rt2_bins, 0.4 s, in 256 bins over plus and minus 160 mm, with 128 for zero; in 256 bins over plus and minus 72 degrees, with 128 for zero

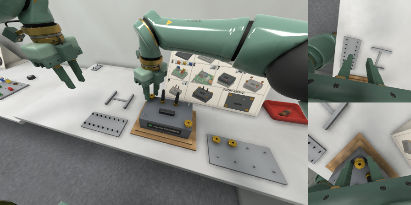R 536 116 915, 0 1 -100, 86 -50 0, 36. L 449 352 992, 0 0 -100, 100 0 0, 32. Base. Camera 237 22 1183, 68 19 -70, 27 -96 0

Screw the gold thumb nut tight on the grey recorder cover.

0 127 128 128 128 127 129 180 128 128 128 128 128 128 180 128 128 128
